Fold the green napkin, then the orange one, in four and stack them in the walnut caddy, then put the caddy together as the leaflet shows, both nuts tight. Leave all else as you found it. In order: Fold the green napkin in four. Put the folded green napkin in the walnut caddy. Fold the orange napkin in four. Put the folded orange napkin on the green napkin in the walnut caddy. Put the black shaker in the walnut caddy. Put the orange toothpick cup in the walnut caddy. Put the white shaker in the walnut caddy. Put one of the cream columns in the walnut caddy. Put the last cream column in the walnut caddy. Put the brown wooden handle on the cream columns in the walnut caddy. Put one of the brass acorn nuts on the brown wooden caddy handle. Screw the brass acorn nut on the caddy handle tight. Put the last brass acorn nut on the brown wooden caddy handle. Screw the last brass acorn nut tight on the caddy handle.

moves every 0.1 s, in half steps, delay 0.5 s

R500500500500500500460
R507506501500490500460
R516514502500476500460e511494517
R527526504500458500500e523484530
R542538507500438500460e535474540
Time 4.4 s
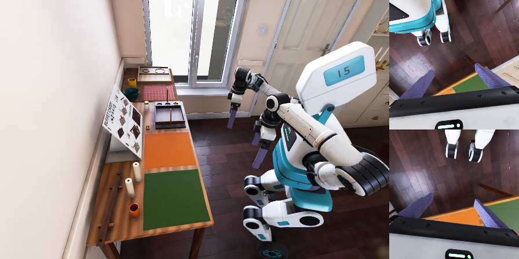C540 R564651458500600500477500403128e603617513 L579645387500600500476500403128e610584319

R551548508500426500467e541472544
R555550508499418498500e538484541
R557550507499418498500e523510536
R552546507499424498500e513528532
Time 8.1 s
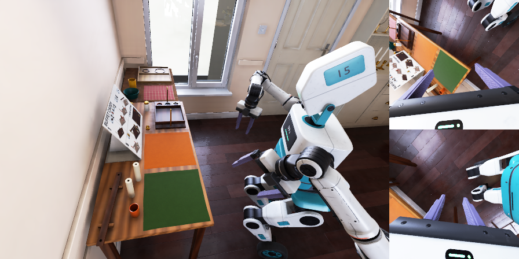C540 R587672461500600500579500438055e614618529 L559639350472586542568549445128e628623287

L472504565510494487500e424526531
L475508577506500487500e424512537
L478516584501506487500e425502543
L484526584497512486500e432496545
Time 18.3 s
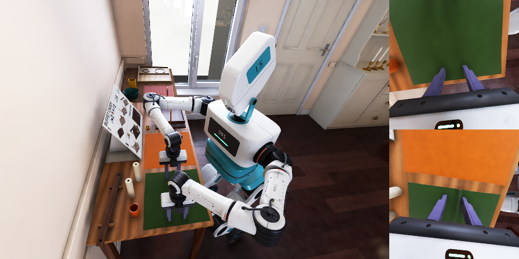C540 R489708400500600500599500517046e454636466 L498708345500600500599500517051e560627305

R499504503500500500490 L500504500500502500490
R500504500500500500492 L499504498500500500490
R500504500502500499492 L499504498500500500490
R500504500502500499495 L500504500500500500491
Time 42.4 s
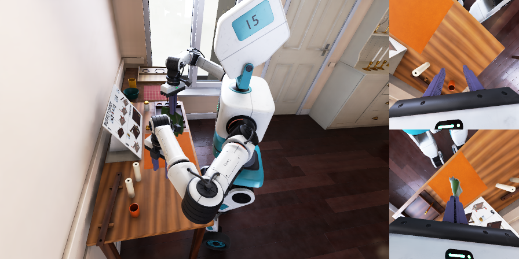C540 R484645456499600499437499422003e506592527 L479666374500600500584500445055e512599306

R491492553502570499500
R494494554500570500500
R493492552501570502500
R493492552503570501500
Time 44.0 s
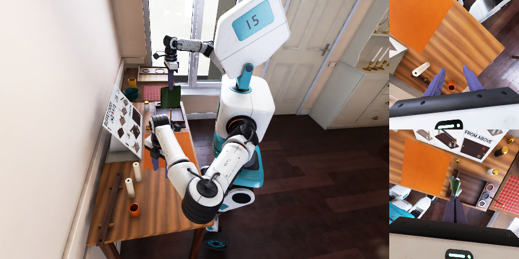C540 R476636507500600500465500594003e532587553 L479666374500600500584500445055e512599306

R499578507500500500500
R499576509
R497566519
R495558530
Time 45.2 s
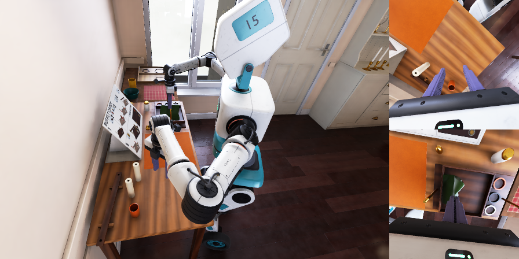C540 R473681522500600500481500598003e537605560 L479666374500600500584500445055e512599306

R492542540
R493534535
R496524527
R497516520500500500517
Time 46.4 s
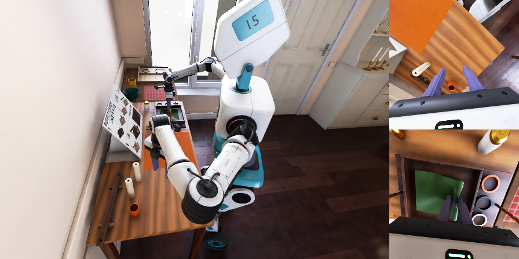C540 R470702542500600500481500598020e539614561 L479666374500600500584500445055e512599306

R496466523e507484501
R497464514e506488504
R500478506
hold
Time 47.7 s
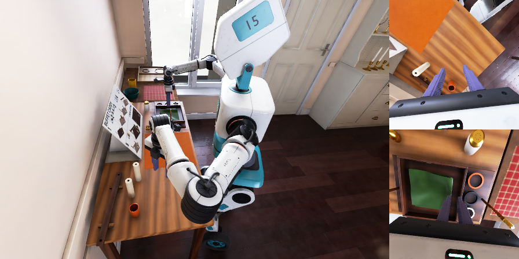C540 R468692550500600500481500598020e541610562 L479667376500600500585500448055e511598307

R509474384499572498500 L512524610503452501500e446494608
R511496373499580498500 L508520585503462501500
R510502371500582500500 L506514558503474501500
R510504369500582500500e448482467 L503506529
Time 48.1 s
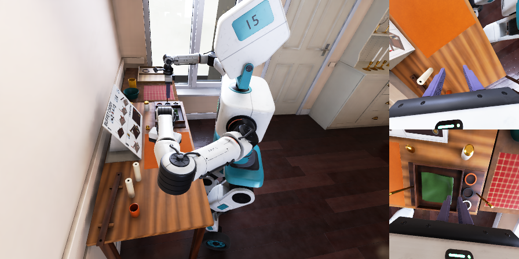C540 R468672548499600500487500599020e542604562 L481671397500600499597500477055e494593324

R510504369498580501500e442480459 L499500509502496499500
R510506371498580501500e440482453
R510514375497580499500e437486446
R508532391497570499500
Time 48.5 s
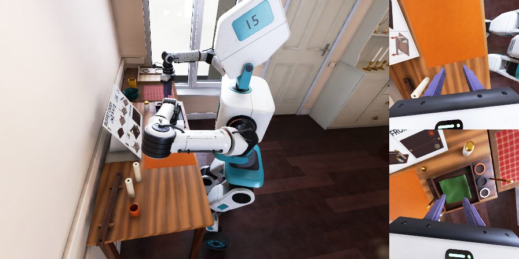C540 R470663525500600500536500593055e537599559 L484677420500600499599500512055e481591347

R507552415498554501500
R505558453498532501500
R501550482
R500528496500504500500
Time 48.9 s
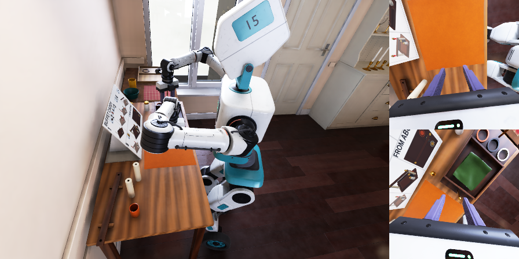C540 R472665496500600501583500556055e525596550 L484678423500600500598500518055e480592351

hold
hold
hold
R499522503 L500522500
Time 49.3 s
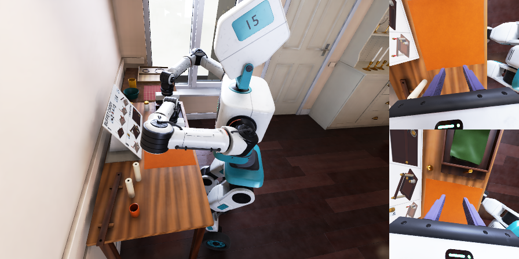C540 R474674478500600501598500519055e514597541 L484678423500600500598500518055e480592351

R499546503 L500546500
R501572502 L499572503
R501586502 L499588503500502500500
R501584502 L499586503e490542517
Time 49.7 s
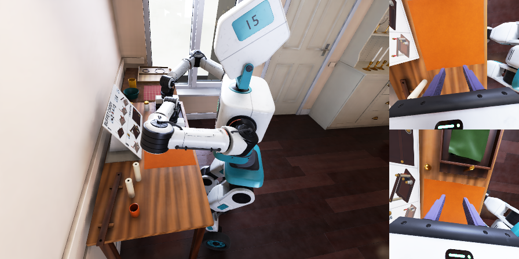C540 R474678477500600501598500517055e513599540 L484678423500600500598500518055e480592351

R499572503498502501500 L498574501e493534514
R499554503 L498554501
R501540502 L500538500
R500530500 L500530500
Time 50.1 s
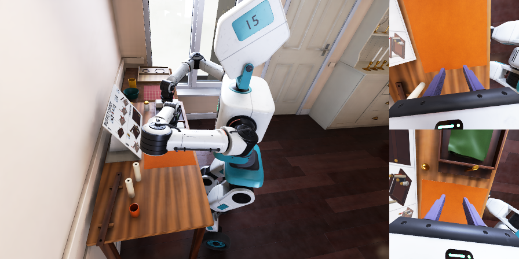C540 R474687478500600501598500518055e512603540 L484687424500600500598500518055e478597352

R500526500 L500526500
R500516500 L502516499
hold
hold
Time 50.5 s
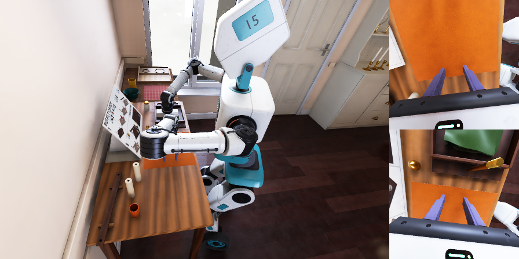C540 R474702478500600500599500517055e511611539 L484702424501600499599499517055e477605356

R502504499500500500490 L502506499500500500490
R502504499500500500490 L502506499500500500490
R500504500500500500490 L502506499500500500490
R501504502500500500490
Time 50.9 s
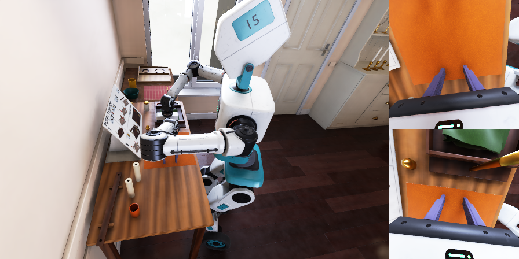C540 R474708478500600500599500517055e511614539 L484708424500600500598500517055e476608357

R501504502500500500490 L499506498500500500490
R501504502500500500490 L499506498500500500490
R501504502500500500490 L499506498500500500490
R501504502500500500490 L499506498500500500490
R500504500500500500490 L499506498500500500490
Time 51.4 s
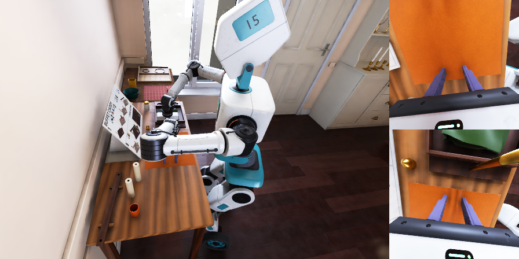C540 R474708478500600500599500517045e511614538 L484708424500600500598500517045e476608356

R500504500502500499490 L499506498500500500490
R500504500502500499490
R501504502500500500490 L501506497500500500490
R501504502500500500492 L501506497500500500490
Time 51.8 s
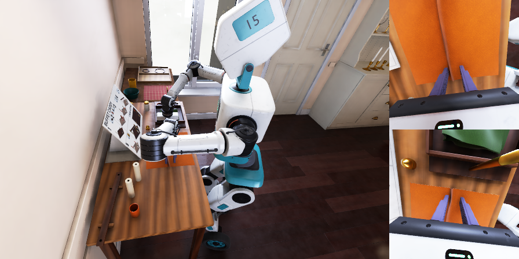C540 R474708478500600500599500517035e511614539 L484708424500600500598500517035e476608356

R501504502500500500493 L499506498500500500490
R501504502499500498495 L499506498500500500490
L499506498498500501490
L501506497497500499492
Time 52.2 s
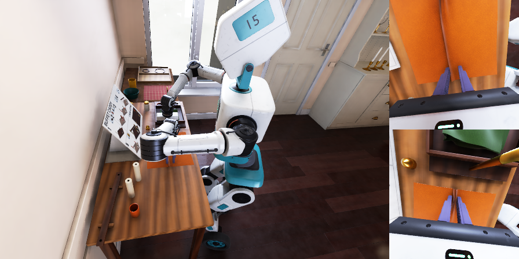C540 R474708478500600500599500517015e511614538 L484708424500600500598500517026e476608356

L499506498499500498492
L499506498500500500492
L501506497500500500495
hold
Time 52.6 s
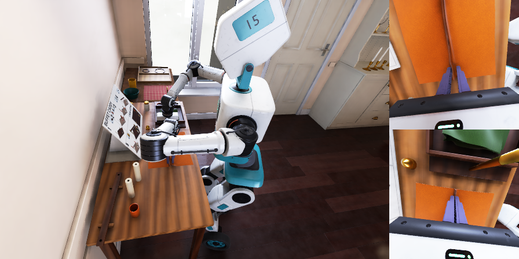C540 R474708478500600500599500517002e511614538 L484708424500600501598500517016e476608356

hold
hold
hold
R501488502 L501488497
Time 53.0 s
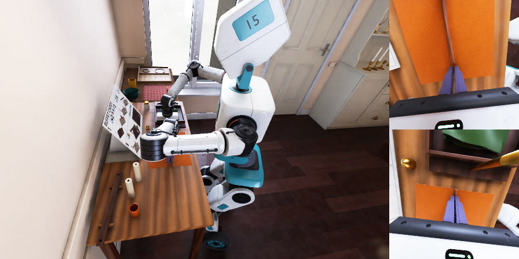C540 R474708478500600500599500517002e511614538 L484708424500600500598500518007e476608356

R501470502 L501472497
R498454501e502472506 L500456500
R498448501 L500448500
R501436502 L499436498
R500422500 L500424500
R500414500 L502416499e511450489
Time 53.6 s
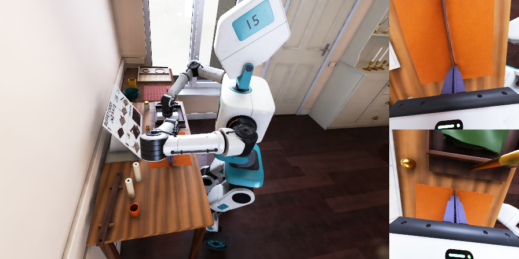C540 R474708478500600500599500517002e511614539 L484708424500600500598500518002e476608356

R500414500 L502414499e513448488
R500416500 L500414500e513454490
R500418500 L500418500e513460490
R501432502 L500432500
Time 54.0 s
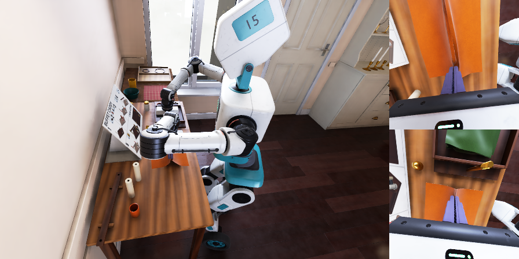C540 R474695478500600500599500517002e512607540 L484695424500600500598500517002e477602354

R499450503 L500450500
R498474501 L500474500
hold
hold
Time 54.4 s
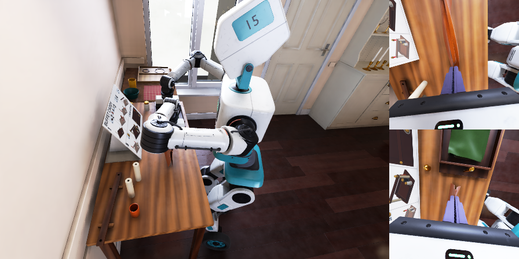C540 R474676478500600500599500517002e514599541 L484677424500600500598500517002e480591351

hold
hold
hold
hold
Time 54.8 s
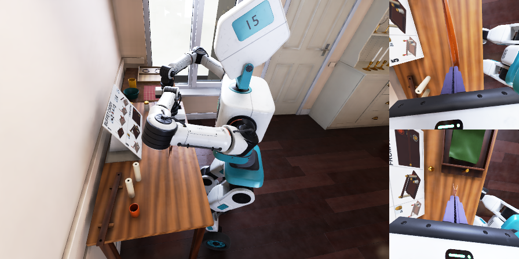C540 R474665478500600500599500517002e515594541 L484665424500600500598500518002e482586350

hold
hold
R484514498 L483514496
R470528495 L467528494
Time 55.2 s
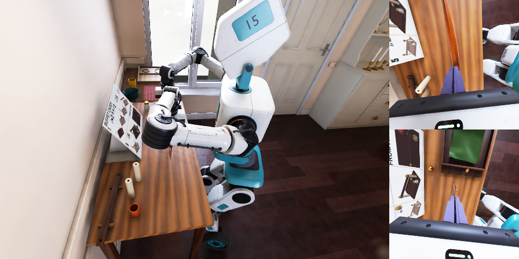C540 R474665478500600500599500517002e515594541 L484665424500600500598500518002e482586350

R463540493e478514479 L462540492
R468546496501500502500e482514481 L467546494
R496550500 L496550500
R524550506 L526550505
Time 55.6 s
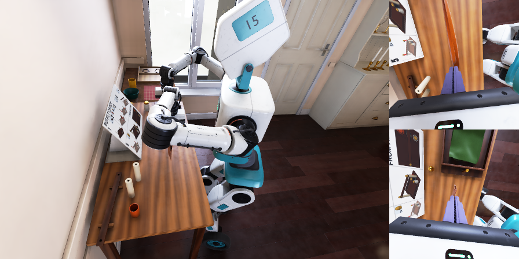C540 R474665478500600500599500517002e515594541 L484665424500600500598500517002e482586350

R540548508 L542548507
R546544507 L546546507
R547544509 L546546507
R547544509 L546544507
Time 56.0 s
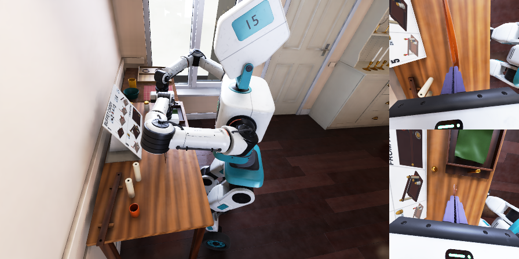C540 R467673477501600500599499517002e511597537 L477673423501600500598499518002e481591349

R547544509 L549544508e492514527
R547544509 L548544507
R546544507 L546544507
R546544507 L546544507
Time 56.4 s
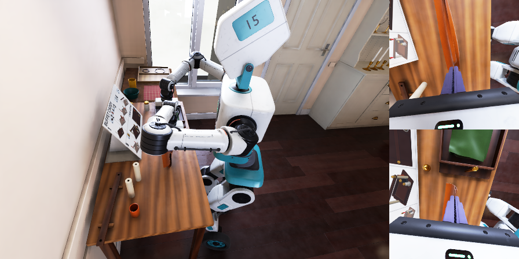C540 R474684478500600500599500517002e513601541 L484684424500600500598500517002e479595352

R546544507 L546544507
R545542510 L544540508
R537532507e510508509 L539532506
R530522505500500500518e506502504 L530522505500502500518
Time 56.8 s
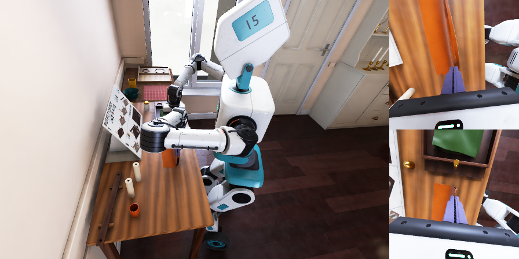C540 R485693480500600500599500517002e517606545 L494694426500600500598500517002e477599358

R516510502e503502503 L516512502
Re503504501 L506504500500500500500
hold
hold
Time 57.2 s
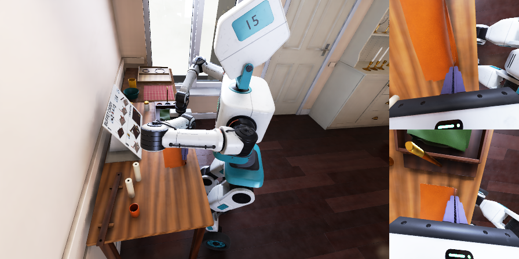C540 R495703482500600500599500517002e520611548 L504703428500600500598500518002e475606365

R500502500 L498500501
R503500501 L501498502
R517498504 L514498503
R530496505 L530496505
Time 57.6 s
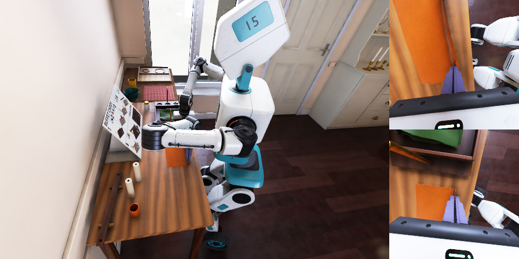C540 R499706483500600500599500517013e521612549 L508706428500600500599500517010e475609368

R535484505 L535484505
R530468505 L530468505
R515442500500498500500 L514442498
R503426497500492500540 L497422488500500500535
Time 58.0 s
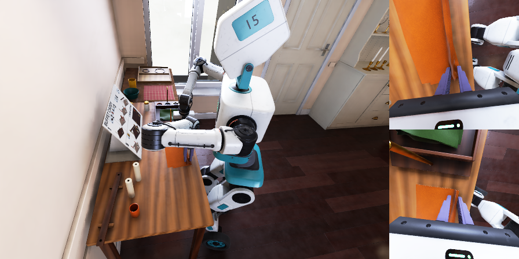C540 R499706483500600500599500517020e521612549 L508706428500600500599500517020e475609368

R495438487501480497540 L476426462
R489462478501470497540e480472482 L459442437
R485480474500462500540e473480476 L447454422499500498500e531464380
R487488473500460500525 L446462418e541470378
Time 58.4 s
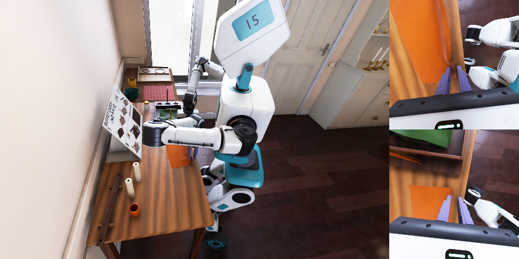C540 R506702484500600500599500517020e525610552 L515702429500600500599500517020e475608372

R486490471500460500500 L446466418
R485492469500458500500 L447466416
R485490467500452500500 L445466417
R482488466500446500500 L446466418
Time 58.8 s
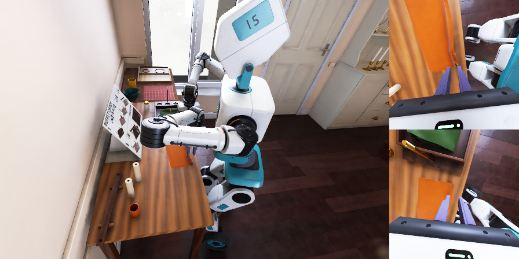C540 R505690481500600500595500530037e524603552 L511687422499600500599501517020e477598358

R480486461500442500500 L446466418
R478486457500438500500 L446466420
R478486455500434500500e470488458 L452470429e554506452
R477486453500430500500 L461476440e541506468
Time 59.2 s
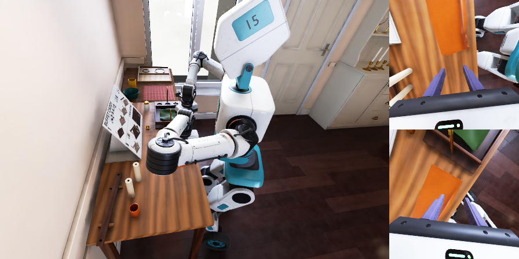C540 R502687475500600500581500558062e518602546 L499679404500600501599500517055e488594331

R477484453500432500500 L471482455e529504480
R478486457498436501500 L479488470
R482488466497448499500 L485492480
R488492477500464500500 L489494489
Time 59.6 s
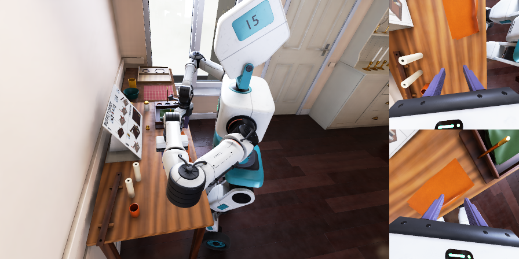C540 R498684467500600501549500587062e511600538 L487672386500600501599500517055e504596313

R493496488500482500500 L495496493
hold
L500500500
hold
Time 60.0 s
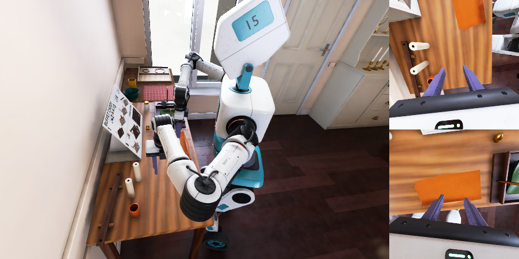C540 R493681456500600500500500600062e505599529 L481667376500600500599500517055e512598307

R502504499
R501520497500498500500
R501540497500496500500
R500564496500496500500
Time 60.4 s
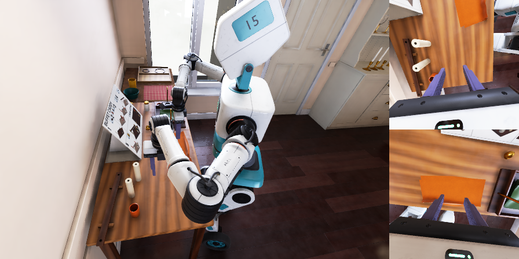C540 R491680453500600500483500599062e504599526 L479667374500600500599500517055e512598306

R501580493498494501500
R503578492
R502566495501496502500
R501548497e494522485
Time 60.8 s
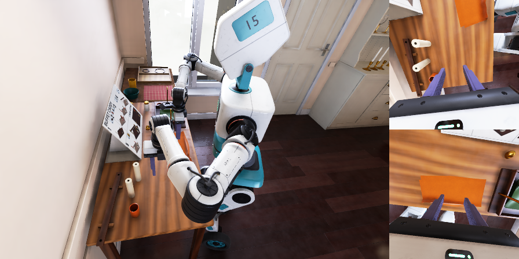C540 R491682453500600500483500598062e503600526 L479667374500600500599500517055e512598307

R499536498e497516493
R499528498e499516498
R501526502e499510498
R500514500e500506500
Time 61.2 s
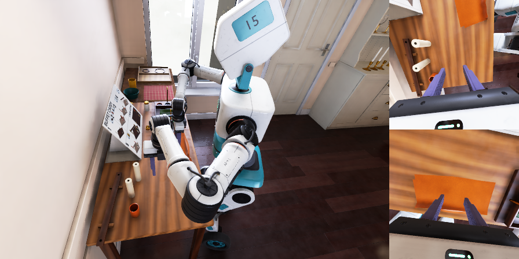C540 R492697452501600500479500598062e502609523 L479667374500600500599500517055e512598307

Re500502500
R501506502500500500500
hold
R500504500500500500490
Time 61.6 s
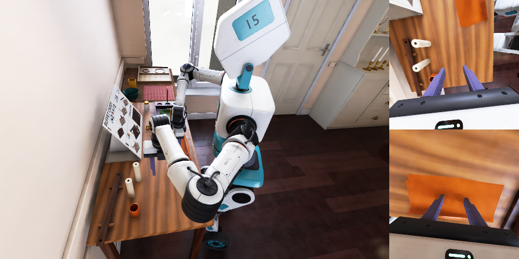C540 R492706451500600500478500598062e501613521 L479667374500600500599500517055e512598307

R500504500500500500490
R500504500500500500490
hold
R501504502502500499490
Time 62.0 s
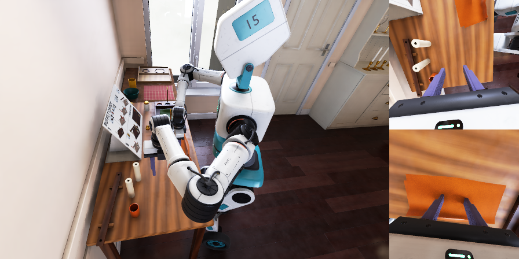C540 R492708451500600500478500597062e501614521 L479667374500600500599500517055e512597307

R501504502502500499490
R501506502500500500490
R501506502500500500490
R501504502500500500490
R501504502502500499490
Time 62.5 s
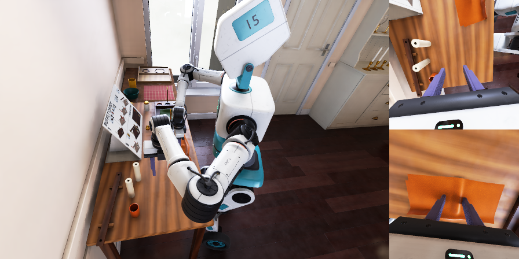C540 R492708451500600500478500597052e501614521 L479667374500600500599500517055e512598307

R501504502502500499490
R501504502500500500490
R501504502500500500490
R501504502500500500490
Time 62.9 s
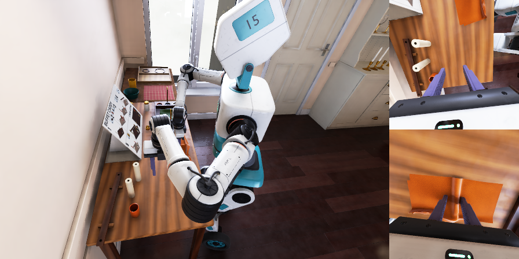C540 R492708451500600500478500597035e501614521 L479667374500600500599500517055e512597307

R501506502502500499493
R501506502502500499493
R501504502
hold
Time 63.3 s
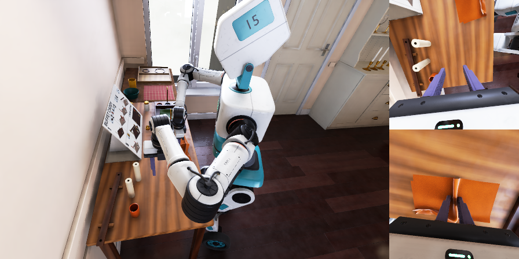C540 R492708451500600500477500597015e501614521 L479667374500600500599500517055e512598307

hold
hold
hold
hold
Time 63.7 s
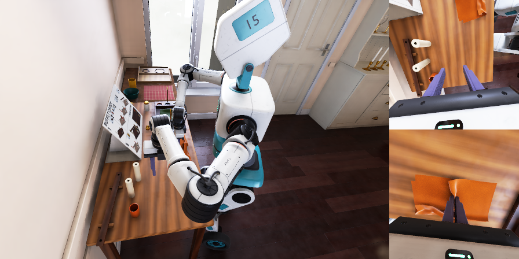C540 R492708451500600500477500597004e501614521 L479667374500600500599500517055e512597307

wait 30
R501488502
R501470502
R500454500500500500495
R499442498
R500426500
R500412500
R500406500
R500404500
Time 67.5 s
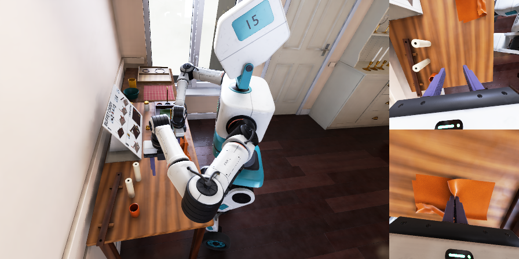C540 R492705452500600500477500597003e501612522 L479667374500600500599500517055e512598307

R500404500e512444504
R500408500
R500426500
R500448500
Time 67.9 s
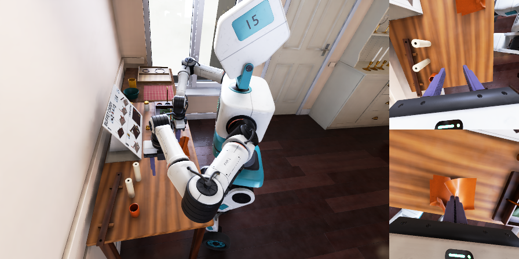C540 R492689451499600500477500597003e502604524 L479667374500600500599500517055e512597307

R500472500
hold
hold
hold
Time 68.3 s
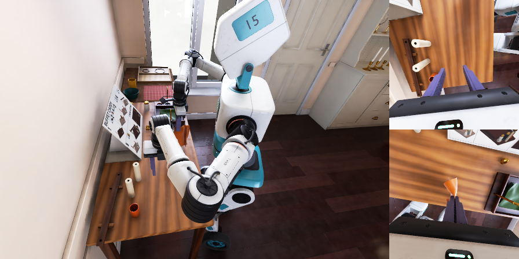C540 R492668451499600500477500597003e505592525 L479667374500600500599500517055e512598307

hold
hold
hold
hold
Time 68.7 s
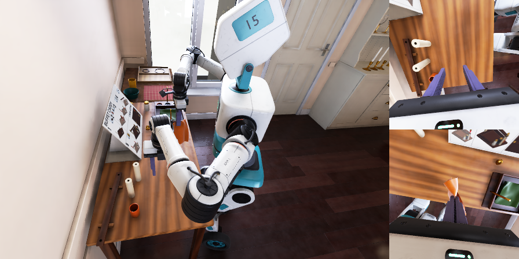C540 R492660451500600500477500597003e506589525 L479667374500600500599500517055e512598307

hold
hold
hold
hold
